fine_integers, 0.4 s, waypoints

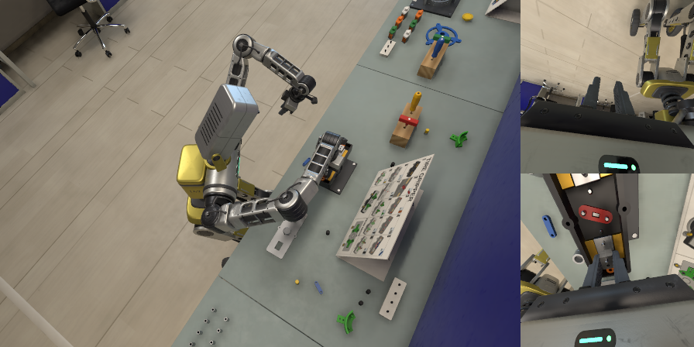R 451 17 103, -5 -9 -100, 87 -50 0, 20. L 273 319 144, -51 13 -85, -25 -97 0, 26. Base. Camera 375 -619 1316, -14 46 -88, 99 5 -13
45144,1737,10257,26694,15485,-1304,1962,27253,31936,14416,-29340,3786,8329,2570,0,0,0

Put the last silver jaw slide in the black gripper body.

45143,1730,10219,26759,15477,-1419,3462,27171,32018,14437,-29360,3664,8354,2570,-1,-1,11
